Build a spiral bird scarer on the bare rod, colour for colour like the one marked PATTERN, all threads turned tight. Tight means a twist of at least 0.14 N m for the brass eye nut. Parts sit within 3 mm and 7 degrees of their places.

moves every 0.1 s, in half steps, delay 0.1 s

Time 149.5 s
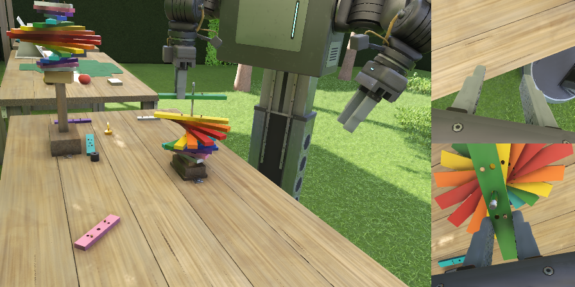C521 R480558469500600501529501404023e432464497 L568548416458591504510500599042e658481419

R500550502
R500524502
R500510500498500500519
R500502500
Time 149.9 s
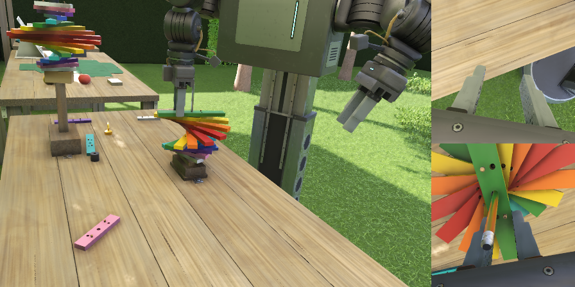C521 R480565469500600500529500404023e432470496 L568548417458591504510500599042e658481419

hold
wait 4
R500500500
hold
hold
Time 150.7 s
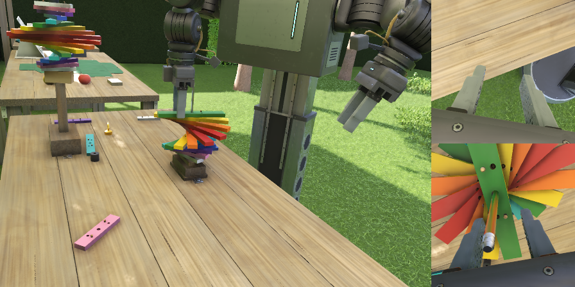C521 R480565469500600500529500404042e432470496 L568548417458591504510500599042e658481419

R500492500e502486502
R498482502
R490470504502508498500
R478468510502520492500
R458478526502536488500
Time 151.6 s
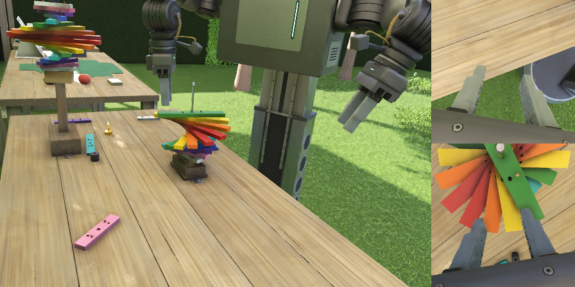C521 R467560478513599498491499400042e412471519 L568548416458591504510500599042e658481419

R438526570494568478500e423544650
R438532570492568480500
R440536566490566482500
R444538560488564484500
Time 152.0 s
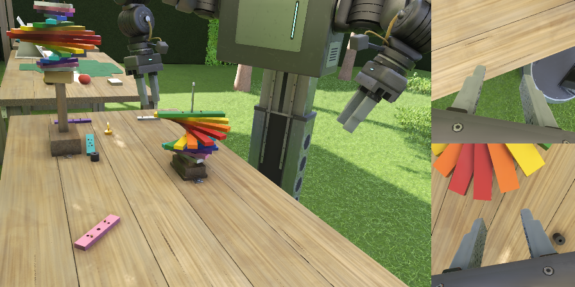C521 R455566492523596485446500416042e399481549 L568548417458591504510500599042e658481420

R448538554488558486500
R458536542488548490500
R468532530490536492500
R480524518494526496500
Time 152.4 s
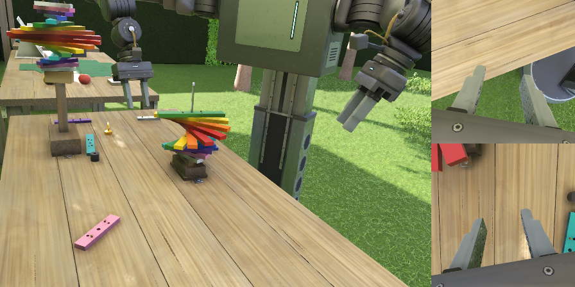C521 R445573502523592468419500441042e398491574 L568548417458591504510500599042e658481420

R488514510496516498500
R496506504
hold
R500500500500500500500
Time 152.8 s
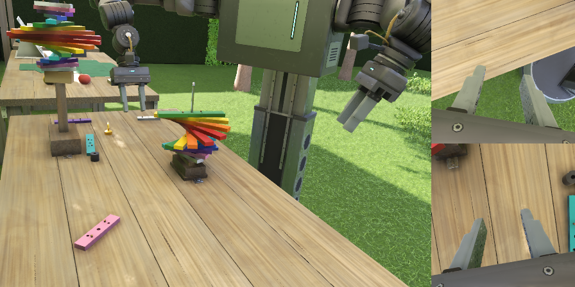C521 R443576504521591463413500450042e398492579 L568548417458591504510500599042e658481419

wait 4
R502500498
hold
hold
hold
B500500499
B500500490
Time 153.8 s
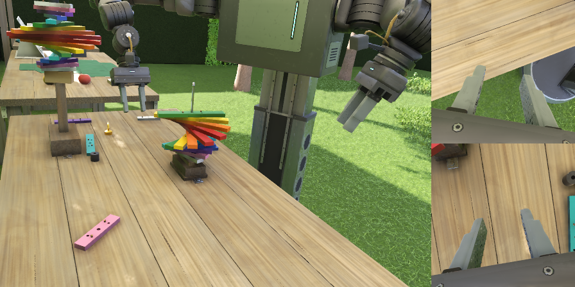C521 R443576503521591463414500450042e398492578 L568548417458591504510500599042e658481419

B500500473
R498500502 L498500500 B500500455
R496500504 L494498502 B500500443
B500500440
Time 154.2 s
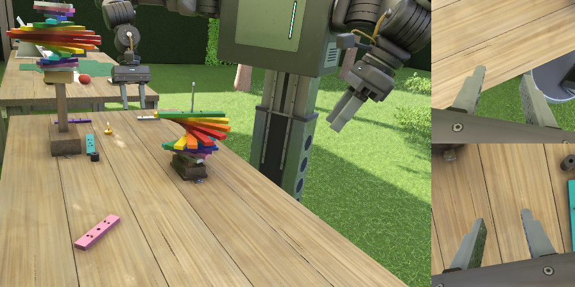C521 R440576514517591462409500458042e403492597 L556548416458591508520500598042e642481408

B500500443
B500500453
B500500470
L504502498 B500500488
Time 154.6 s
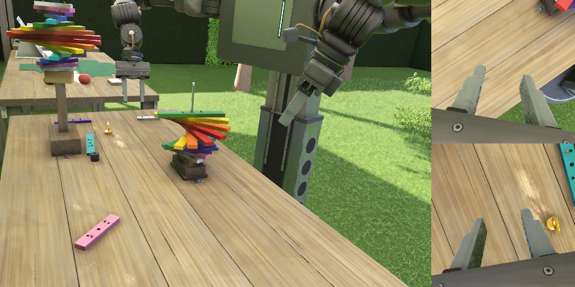C521 R436576534511591459404500473042e412492618 L534548418461591515535500594042e621481397

R502500496 L504502498
hold
hold
hold
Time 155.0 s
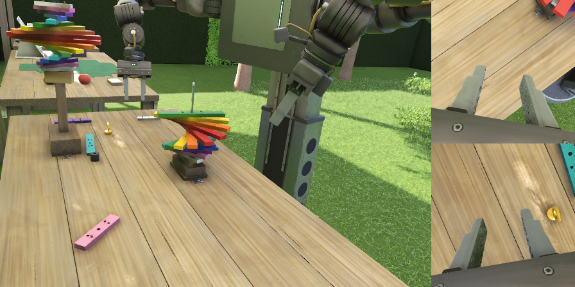C521 R436576534511591459403500474042e412492618 L534548418461591515536500593042e621481397

R498500500500500500494
R496500500502504500500
R494502496502510500500
R488502494506520502500
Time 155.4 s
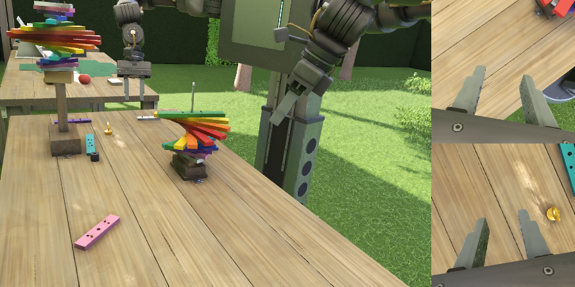C521 R436576534510591460403500476036e412492617 L534548418461591515536500593042e621481397

R480504492508530502500
R470508490512542502500
R460512490516550500500
R446516496518560498500
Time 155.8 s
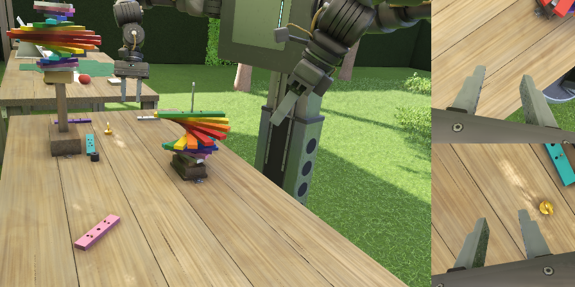C521 R431577532500593464400500499036e409491609 L534548418461591515536500593042e621481397

R434522504518566496500e484488446
R426528520518568496500
R422534534518570494500
R428542544516570492500
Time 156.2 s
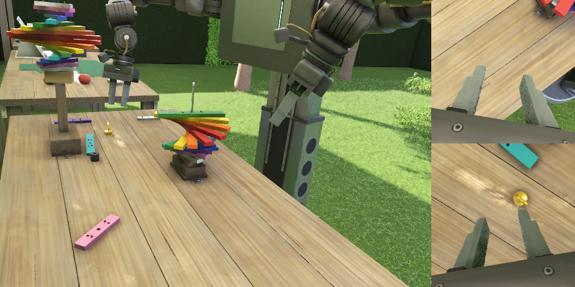C521 R418582534490597479409500543036e407490602 L534548418461591515536500593042e621481397

R440548548514570490500
R456550550512568488500
R470552552512570486500
R484548556510570486500e502516508
